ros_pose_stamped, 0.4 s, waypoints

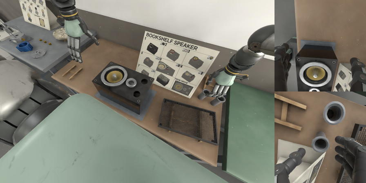R 600 -158 108, 0 0 -100, -91 -41 0, 64, tips 0 -42 145, 23 40 147, 0 40 147, -23 40 146. L 362 494 263, -1 0 -100, 100 6 -1, 126, tips 0 76 145, 23 -74 147, 0 -74 147, -23 -74 146. Base. Camera 113 37 588, 45 27 -85, 52 -85 0
right_pose: {position: {x: 0.6005, y: -0.1575, z: 0.1076}, orientation: {x: -0.841, y: 0.542, z: 0.001, w: 0.001}}
right_gripper: {position: 0.0640}
right_thumb: {thumb_x: 0.0000, thumb_y: -0.0418, thumb_z: 0.1450}
right_index: {index_x: 0.0230, index_y: 0.0399, index_z: 0.1466}
right_middle: {middle_x: 0.0000, middle_y: 0.0400, middle_z: 0.1467}
right_ring: {ring_x: -0.0230, ring_y: 0.0400, ring_z: 0.1464}
left_pose: {position: {x: 0.3624, y: 0.4943, z: 0.2627}, orientation: {x: -0.685, y: -0.729, z: 0.004, w: 0.003}}
left_gripper: {position: 0.1261}
left_thumb: {thumb_x: 0.0000, thumb_y: 0.0762, thumb_z: 0.1447}
left_index: {index_x: 0.0230, index_y: -0.0739, index_z: 0.1470}
left_middle: {middle_x: 0.0000, middle_y: -0.0744, middle_z: 0.1468}
left_ring: {ring_x: -0.0230, ring_y: -0.0741, ring_z: 0.1464}
base: {forward: 0.0000, left: 0.0000, turn_left: 0.000}

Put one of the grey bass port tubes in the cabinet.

right_pose: {position: {x: 0.5998, y: -0.1569, z: 0.0761}, orientation: {x: -0.841, y: 0.541, z: -0.003, w: -0.001}}
right_gripper: {position: 0.0643}
right_thumb: {thumb_x: 0.0000, thumb_y: -0.0417, thumb_z: 0.1451}
right_index: {index_x: 0.0230, index_y: 0.0397, index_z: 0.1466}
right_middle: {middle_x: 0.0000, middle_y: 0.0398, middle_z: 0.1467}
right_ring: {ring_x: -0.0230, ring_y: 0.0396, ring_z: 0.1467}
left_pose: {position: {x: 0.3622, y: 0.4944, z: 0.2628}, orientation: {x: -0.685, y: -0.729, z: 0.004, w: 0.003}}
left_thumb: {thumb_x: 0.0000, thumb_y: 0.0761, thumb_z: 0.1447}
left_index: {index_x: 0.0230, index_y: -0.0745, index_z: 0.1470}
left_middle: {middle_x: 0.0000, middle_y: -0.0743, middle_z: 0.1469}
left_ring: {ring_x: -0.0230, ring_y: -0.0742, ring_z: 0.1462}
base: {forward: 0.0000, left: 0.0001, turn_left: 0.000}
